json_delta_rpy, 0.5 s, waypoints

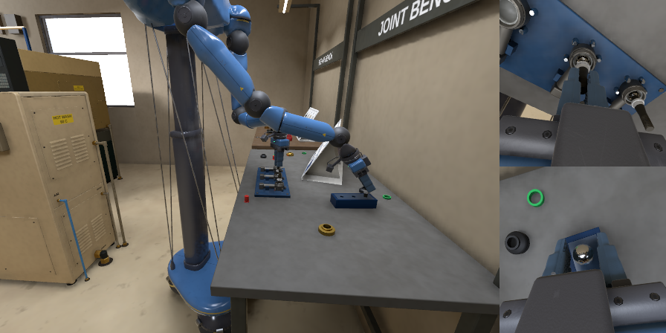R 732 -100 81, 57 10 -82, 18 -98 0, 36. L 358 25 94, 0 0 -100, 64 -77 0, 11. Base. Camera 568 -1009 424, -31 90 -31, 95 33 0

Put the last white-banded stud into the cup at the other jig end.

{"right": {"position": {"x": -0.1, "y": 0.4, "z": -2.0}, "rotation": {"roll": -0.1, "pitch": -0.2, "yaw": 0.0}, "grip": 0.00}, "left": {"position": {"x": -0.2, "y": -0.2, "z": -3.8}, "grip": 0.00}}
